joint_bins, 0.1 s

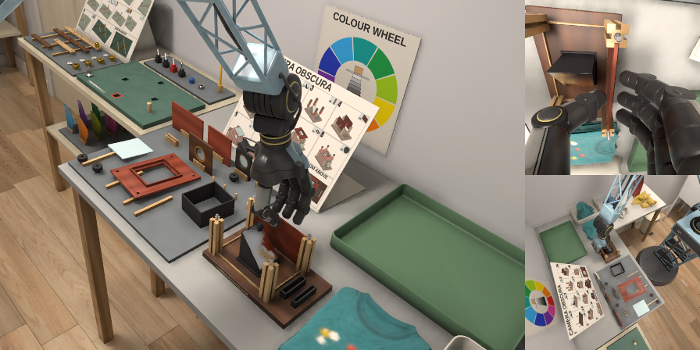R joints 47 42 29 108 -48 33 16, 669 -301 120, 10 -14 -98, 99 -1 11, 13, tips 0 -20 176, 30 17 178, 0 17 178, -30 17 178. Torso joints 531. Camera 55 -749 768, 62 52 -59, 69 -72 10

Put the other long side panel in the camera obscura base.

125 123 131 128 133 133 129 30 128 128 128 128 128 128 128 128 128 128 128 128 128
